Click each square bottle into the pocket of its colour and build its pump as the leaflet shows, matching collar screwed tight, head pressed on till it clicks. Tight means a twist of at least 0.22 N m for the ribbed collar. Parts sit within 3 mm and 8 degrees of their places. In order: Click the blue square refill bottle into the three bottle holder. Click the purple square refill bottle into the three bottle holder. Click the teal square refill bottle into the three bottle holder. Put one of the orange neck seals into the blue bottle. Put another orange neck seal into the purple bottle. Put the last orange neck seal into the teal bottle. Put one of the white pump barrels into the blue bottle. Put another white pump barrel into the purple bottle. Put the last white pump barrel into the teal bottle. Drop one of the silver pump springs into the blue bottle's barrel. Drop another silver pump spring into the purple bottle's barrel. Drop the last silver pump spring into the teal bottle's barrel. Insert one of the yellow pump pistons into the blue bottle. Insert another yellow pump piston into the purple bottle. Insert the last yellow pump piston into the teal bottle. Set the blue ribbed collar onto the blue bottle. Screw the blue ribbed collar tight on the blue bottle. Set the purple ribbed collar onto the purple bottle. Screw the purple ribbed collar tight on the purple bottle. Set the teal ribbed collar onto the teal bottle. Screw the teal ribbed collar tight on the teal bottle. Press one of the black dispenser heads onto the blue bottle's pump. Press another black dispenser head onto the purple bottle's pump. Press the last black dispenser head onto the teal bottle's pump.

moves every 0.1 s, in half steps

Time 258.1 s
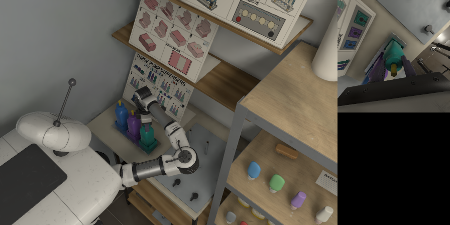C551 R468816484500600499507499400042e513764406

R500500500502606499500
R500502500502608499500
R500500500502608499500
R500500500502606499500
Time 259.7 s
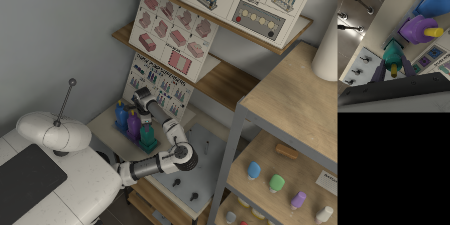C551 R468817484500600500490500599042e510754404

R500500500500612500504
R500500500500612500500e491476500
R500500500500602500504
R498500501500562500500
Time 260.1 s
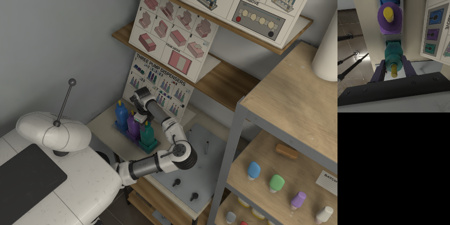C551 R468817484500600500562500579042e509750404

R500502500500518500504
R500504500
R500508500500498500515
R500508500500500500512
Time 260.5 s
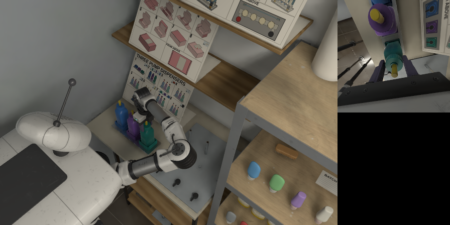C551 R468817484500600499568500574054e509750404

hold
hold
R500500500
hold
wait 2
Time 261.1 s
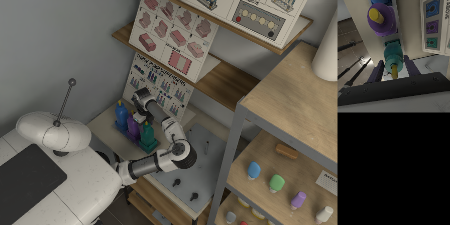C551 R468818484500600499568500573054e509750404

hold
R502496499498454501500
R502492499497410499500
R501494502500392500500
